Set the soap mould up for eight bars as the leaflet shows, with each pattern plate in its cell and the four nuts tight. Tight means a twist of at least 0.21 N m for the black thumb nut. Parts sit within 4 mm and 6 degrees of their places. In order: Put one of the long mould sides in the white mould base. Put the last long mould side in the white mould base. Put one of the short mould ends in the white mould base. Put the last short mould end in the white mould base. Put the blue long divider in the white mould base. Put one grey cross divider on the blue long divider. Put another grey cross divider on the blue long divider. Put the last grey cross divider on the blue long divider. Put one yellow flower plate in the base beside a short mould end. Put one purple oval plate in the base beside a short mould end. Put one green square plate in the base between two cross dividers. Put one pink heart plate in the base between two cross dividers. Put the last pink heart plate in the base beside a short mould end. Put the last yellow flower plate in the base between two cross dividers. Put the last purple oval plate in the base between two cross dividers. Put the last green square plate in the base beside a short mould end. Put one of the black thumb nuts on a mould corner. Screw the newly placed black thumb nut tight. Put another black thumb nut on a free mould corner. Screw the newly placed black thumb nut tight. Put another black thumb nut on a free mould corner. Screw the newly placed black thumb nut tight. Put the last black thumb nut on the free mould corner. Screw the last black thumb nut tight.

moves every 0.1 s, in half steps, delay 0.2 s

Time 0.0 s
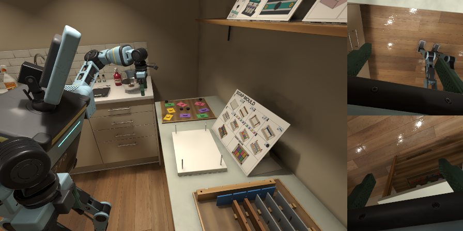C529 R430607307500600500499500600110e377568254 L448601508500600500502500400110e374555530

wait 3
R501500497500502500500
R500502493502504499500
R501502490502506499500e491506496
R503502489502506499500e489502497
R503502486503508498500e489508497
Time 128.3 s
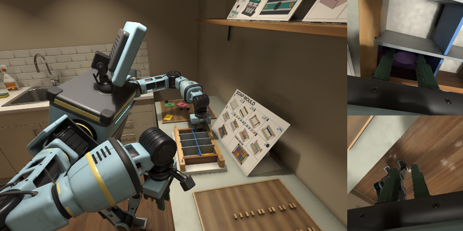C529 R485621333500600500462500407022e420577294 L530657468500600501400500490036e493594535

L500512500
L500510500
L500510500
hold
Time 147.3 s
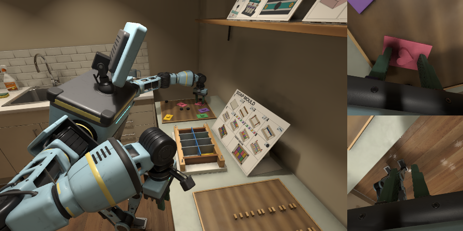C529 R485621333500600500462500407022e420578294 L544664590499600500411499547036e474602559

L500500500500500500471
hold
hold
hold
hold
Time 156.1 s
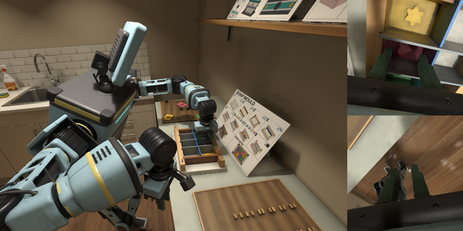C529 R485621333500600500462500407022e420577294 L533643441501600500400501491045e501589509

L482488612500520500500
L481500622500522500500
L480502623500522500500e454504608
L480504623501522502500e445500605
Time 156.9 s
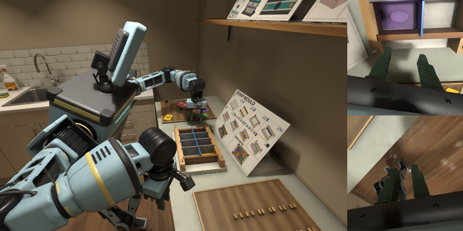C529 R485621333500600500462500407022e420577294 L524640492501600501403500523045e481589552

L481504622501522502500
L480502620501522502500
L480502620500522500500
L481504622502522499500
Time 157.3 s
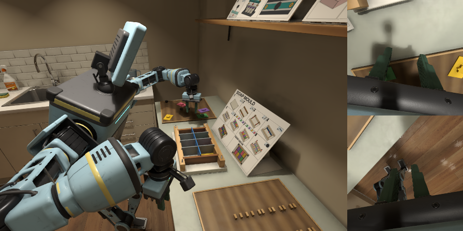C529 R485621333500600500462500407022e420577294 L520641515500600500407500537045e464592567

L480504623502522499500
L480504620501522502500
L481502622501522502500
L481502622502522499500
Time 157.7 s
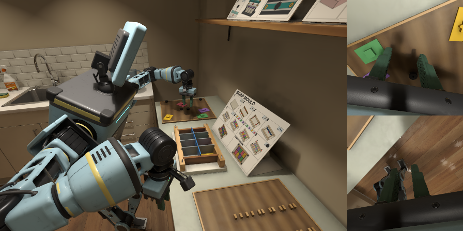C529 R485621333500600500462500407022e420577294 L515642542500600500415500552045e447595576

L480506620502520499500
L480512620502520499500
L482526615500520500500e465508508
L482544605500516500500e474510504
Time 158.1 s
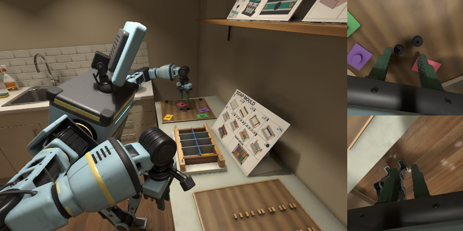C529 R485621333500600500462500407022e420577294 L510644572500600500425500566045e434596579

Re502504499 L485550587503510501500e483510503
L492542559502506499500
L497528533502504499500
L498514513
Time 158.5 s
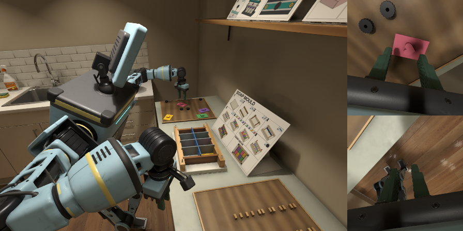C529 R485620333500600500462500407022e420578294 L507653588500600500430500571045e430598580

hold
L499500498500500500500
hold
L502512499
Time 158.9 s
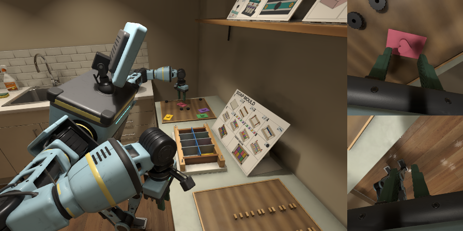C529 R485621333500600500462500407022e420578294 L506655589500600500431500572045e430598580

L502536499
L500550500
L500546500
L500530500
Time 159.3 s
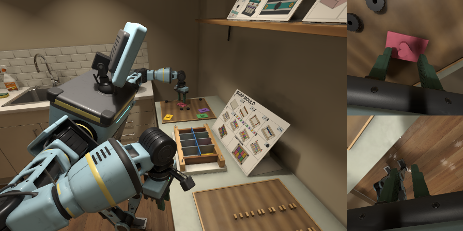C529 R485621333500600500462500407022e420578294 L507662589499600500431499572045e431598580

hold
L500502500
hold
hold
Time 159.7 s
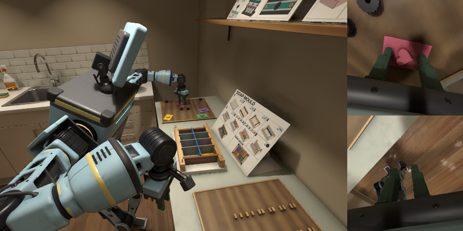C529 R485621333500600500462500407022e420578294 L507665589500600500431500572045e431598580

L500500500500500500460
L500500500500500500460
L500500500500500500460
hold
hold
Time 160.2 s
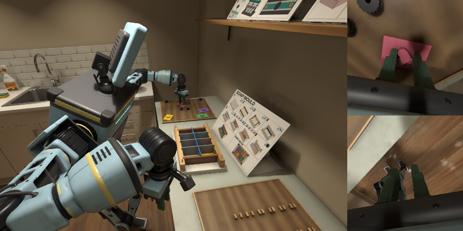C529 R485621333500600500462500407022e420578294 L507665589500600500431500572026e431598580

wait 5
L499492498
L501478497
L500458488500498500500
L500436474500496500500
L500420451500492500500
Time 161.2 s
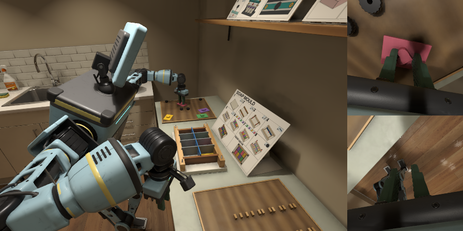C529 R485621333500600500462500407022e420578294 L507660588500600500430500572026e430598580

L501416426498488501500
L500430406498482501500
L502454388500478500500
L503476379500476500500
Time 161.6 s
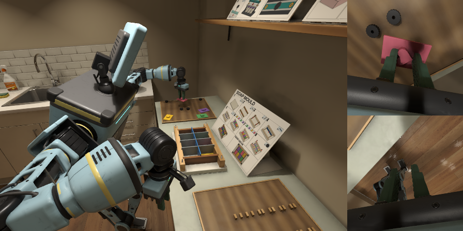C529 R485621333500600500462500407022e420578294 L507645576500600500425500566026e431597580

L500492375498474501500
L501500372498472501500
L501500372498472501500e558490488
Re499494503 L501500372498472501500e565484479
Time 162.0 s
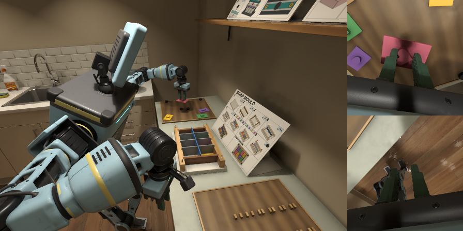C529 R485621333500600500462500407022e420578294 L507640550501600501414500551026e439596578

L501500372498472501500e573482474
L500500375498474501500e581486464
L500500375497474499500e582484458
L500500375497472499500e587480446
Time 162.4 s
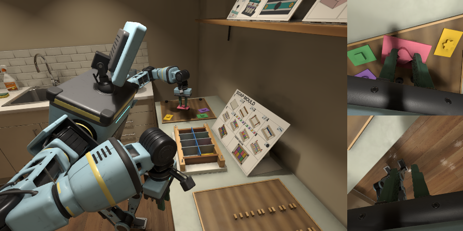C529 R485621333500600500462500407022e420577294 L508640522500600501405500531026e455593572

L500498375500472500500
L502498374500472500500
L500502375498472501500
L501500384498474501500
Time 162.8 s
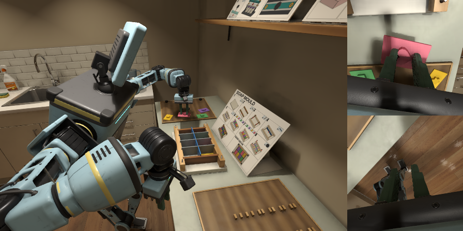C529 R485621333500600500462500407022e420577294 L509640490500600501400500508026e475589559

L501504396497476499500e561486420
L499514423499482498500
L500524458
L500524486498496501500
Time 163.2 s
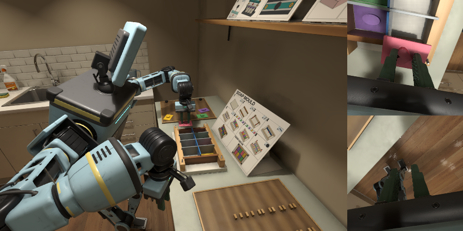C529 R485621333500600500462500407022e420577294 L509640470501600501400501492026e489587542

L501512497
hold
hold
hold
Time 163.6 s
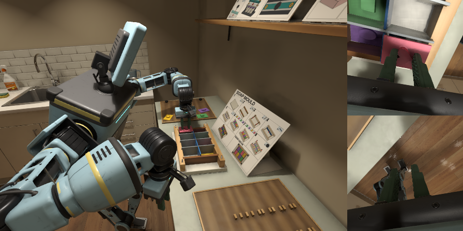C529 R485621333500600500462500407022e420577294 L509644466500600501401500489026e490588540

L501502502
L499506503500502500500
L498508501
L499506498
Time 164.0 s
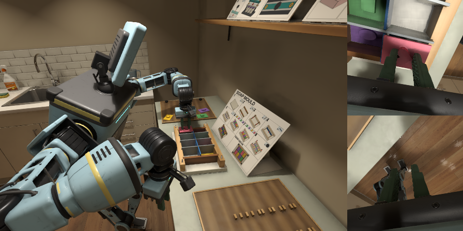C529 R485621333500600500462500407022e420577294 L509645466500600501401500490026e490589540

L499508498
L500510500
L500510500
L500510500
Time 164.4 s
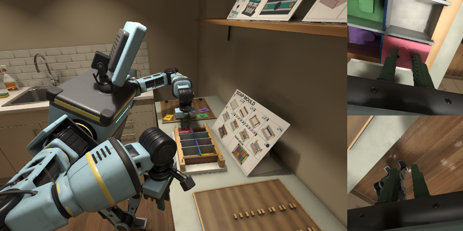C529 R485621333500600500462500407022e420577294 L509646466500600501400500490026e490590540

L500510500
L500510500
L500510500
L500510500
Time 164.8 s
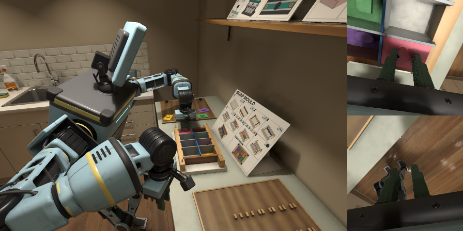C529 R485621333500600500462500407022e420577294 L509649466500600501400500490026e490591540

L500512500
L500512500
L500510500
L500510500
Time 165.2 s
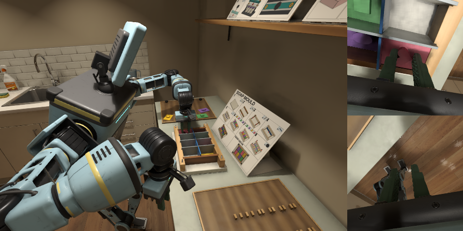C529 R485621333500600500462500407022e420577294 L509651466500600501400500490026e490592540

L500510500
L500510500
L500510500
L500510500
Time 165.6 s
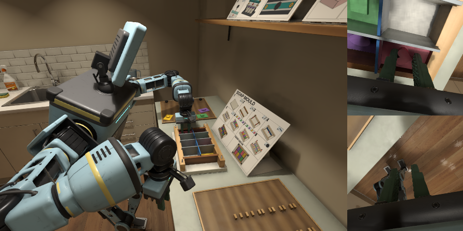C529 R485621333500600500462500407022e420577294 L509653466500600501400500490026e490593540

L500510500
L500510500
L500510500
L500510500
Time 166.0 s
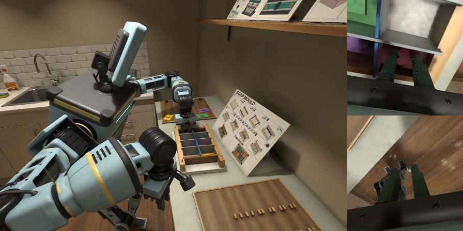C529 R485621333500600500462500407022e420577294 L509656466500600501400500490026e490594540

L500510500
L500510500
L500512500
L500512500
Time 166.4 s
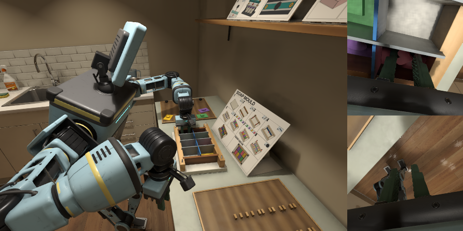C529 R485621333500600500462500407022e420577294 L509658466500600501400501490026e490596540

L500510500
L500508500
L500506500
Le500494500
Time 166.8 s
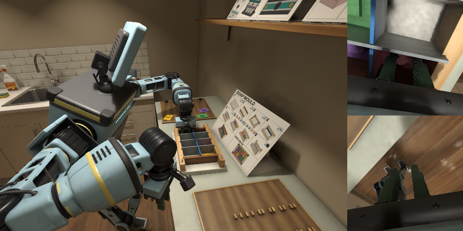C529 R485621333500600500462500407022e420577294 L509660466500600501400500490026e490597540

hold
hold
L500502500500500500519
hold
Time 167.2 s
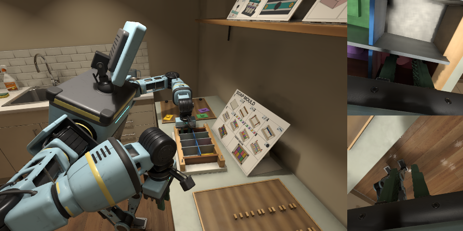C529 R485621333500600500462500407022e420577294 L509660466500600501400500490026e491596539

hold
hold
hold
hold
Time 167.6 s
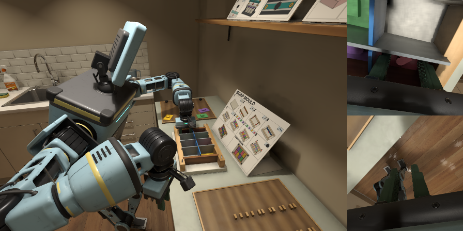C529 R485621333500600500462500407022e420577294 L509661466500600501400500490045e491596539

hold
L500498500
L500494500
L500474500
L500450500
L499420503
L496406509500496500500
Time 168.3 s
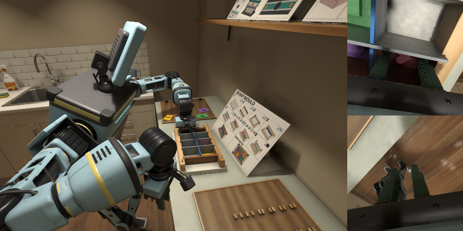C529 R485621333500600500462500407022e420577294 L509657466500600501400501490045e490593540

L482428544500478500500e470464539
L469466583500458500500e445482574
L461492604500448500500e426500590
L457504609500446500500
